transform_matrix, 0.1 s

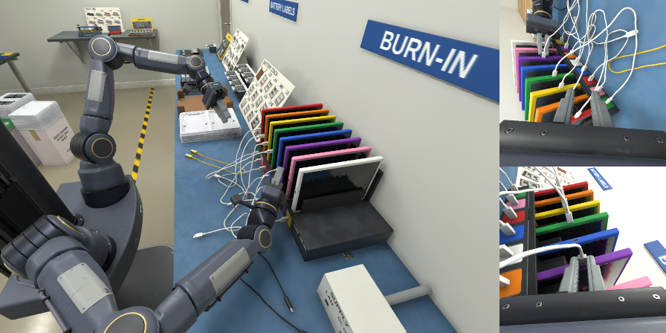R 655 -96 143, 57 80 18, 0 -22 98, 12. L 539 188 199, 36 -70 -62, -28 55 -79, 24. Base. Camera 431 -585 607, 20 74 -64, 97 -24 1
right matrix: -0.822 -0.001 0.569 0.655 0.556 -0.217 0.802 -0.096 0.123 0.976 0.179 0.143; gripper: 0.012
left matrix: -0.892 -0.277 0.357 0.539 -0.452 0.549 -0.703 0.188 -0.001 -0.788 -0.615 0.199; gripper: 0.024
base: 0.000 0.000 0.000

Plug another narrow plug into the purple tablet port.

right matrix: -0.822 0.000 0.570 0.656 0.556 -0.218 0.802 -0.096 0.124 0.976 0.179 0.143; gripper: 0.027
left matrix: -0.892 -0.277 0.357 0.539 -0.452 0.550 -0.703 0.188 -0.001 -0.788 -0.615 0.199
